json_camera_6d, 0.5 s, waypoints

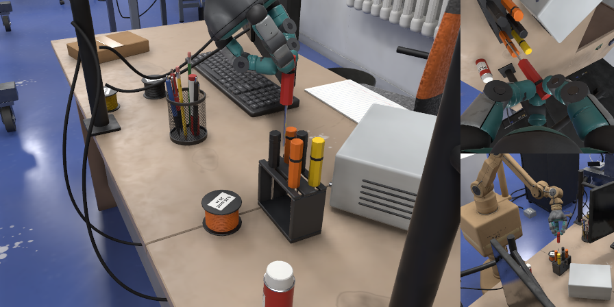R 62 -125 587, 61 77 20, 74 -46 -48, 13, tips 0 -13 115, 16 9 121, -16 9 121. Camera 468, -1 -86 -52
{"arm": {"position": [0.062, -0.125, 0.587], "rotation": [0.280, -0.443, 0.852, 0.743, -0.462, -0.484], "gripper": 0.013, "thumb": [0.000, -0.013, 0.115], "index": [0.016, 0.009, 0.121], "middle": [-0.016, 0.009, 0.121]}}

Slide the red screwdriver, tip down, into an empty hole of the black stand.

{"arm": {"position": [0.067, -0.084, 0.610], "rotation": [0.320, -0.478, 0.818, 0.727, -0.430, -0.536], "gripper": 0.000, "thumb": [0.000, -0.014, 0.116], "index": [0.005, 0.003, 0.113], "middle": [-0.004, 0.002, 0.113]}}
